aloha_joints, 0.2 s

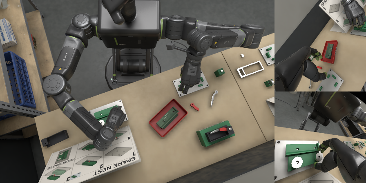R joints 106 17 -91 66 131 -106 -107, 483 -67 57, -1 0 -100, -95 31 1, 42, tips 15 18 125, 24 75 125, 7 75 126, -10 40 66, -21 39 60. L joints 138 75 -80 140 100 -95 63, 331 246 192, 0 0 -100, -100 8 0, 52, tips 15 -13 124, 23 -80 125, 6 -81 125, -10 -41 66, -21 -39 59. Torso joints 181. Base. Camera 574 45 1009, -23 0 -97, -1 100 0
[2.410, 1.301, -1.397, 2.442, 1.750, -1.653, 1.093, 0.54, 0.015, -0.013, 0.124, 0.023, -0.080, 0.125, 0.006, -0.081, 0.125, -0.010, -0.041, 0.066, -0.021, -0.039, 0.059, 1.842, 0.303, -1.592, 1.161, 2.282, -1.849, -1.868, 0.44, 0.015, 0.018, 0.125, 0.024, 0.075, 0.125, 0.007, 0.075, 0.126, -0.010, 0.040, 0.066, -0.021, 0.039, 0.060, 0.181, 0.000, 0.000, 0.000]

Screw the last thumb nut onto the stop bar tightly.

[2.411, 1.302, -1.397, 2.442, 1.750, -1.653, 1.092, 0.54, 0.015, -0.013, 0.124, 0.023, -0.080, 0.125, 0.006, -0.081, 0.126, -0.010, -0.041, 0.067, -0.021, -0.039, 0.059, 1.843, 0.303, -1.593, 1.162, 2.281, -1.847, -1.865, 0.37, 0.015, 0.023, 0.124, 0.024, 0.071, 0.125, 0.007, 0.070, 0.125, -0.010, 0.040, 0.066, -0.021, 0.039, 0.060, 0.181, 0.000, 0.000, 0.000]
